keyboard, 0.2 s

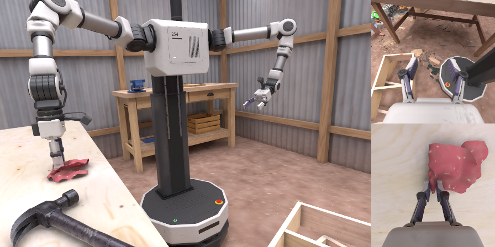R -389 236 620, 0 100 -1, 32 -1 -95, 14. L 332 184 1137, -69 43 -59, -65 0 76, 70. Camera 1035, -1 22 98, 100 6 0

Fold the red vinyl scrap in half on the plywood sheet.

R> d1 k1 e2 l1 x1
